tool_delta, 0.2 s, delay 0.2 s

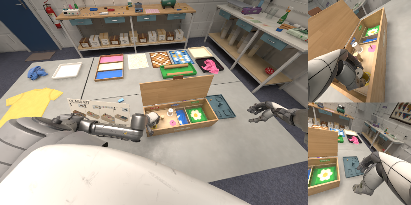R 517 486 261, -22 97 13, 50 0 87, 49, tips 13 18 134, 25 83 135, 7 84 135, -11 84 131. L -1 703 306, 0 100 0, -64 0 -76, 29, tips 15 -28 134, 25 -71 135, 6 -74 135, -11 -67 131. Base. Head 20 54. Camera 801, 0 82 58, 100 0 0

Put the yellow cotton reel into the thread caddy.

R500500500500500500499t500500500m500500500r500500500 L500500501500500500506t500504500i500497500m500497500r500496500 B500500500
